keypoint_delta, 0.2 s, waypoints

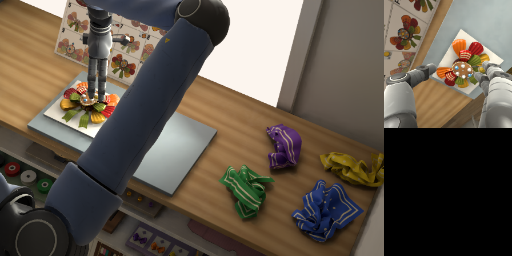R -179 1305 1420, -5 100 1, 0 1 -100, 99, tips 0 -38 175, 15 89 178, -15 78 179. Camera 1416, 6 73 68, 100 -8 0

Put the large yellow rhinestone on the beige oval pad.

R491503513500500496500501505i500497501m500503499
